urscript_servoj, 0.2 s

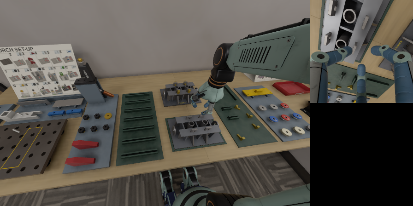R joints 12 -10 115 3 63 -6, 331 -70 136, 0 0 -100, 99 -14 0, 42, tips 0 -29 147, 26 15 147, -24 14 147. Torso joints 146. Base. Camera 60 199 536, 64 -9 -77, -14 -99 0
servoj([0.2174, -0.1691, 2.0121, 0.0438, 1.1001, -0.0963])
rq_move(180)
set_thumb([0.000, -0.029, 0.147])
set_index([0.026, 0.015, 0.147])
set_middle([-0.024, 0.014, 0.147])
set_torso([0.146])
set_base([0.000, 0.000, 0.0000])

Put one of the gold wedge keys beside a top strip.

servoj([0.3035, -0.1736, 2.0091, 0.0618, 1.1125, -0.0313])
rq_move(201)
set_thumb([0.000, -0.023, 0.147])
set_index([0.022, 0.013, 0.147])
set_middle([-0.020, 0.012, 0.147])
set_base([0.000, 0.000, 0.0001])
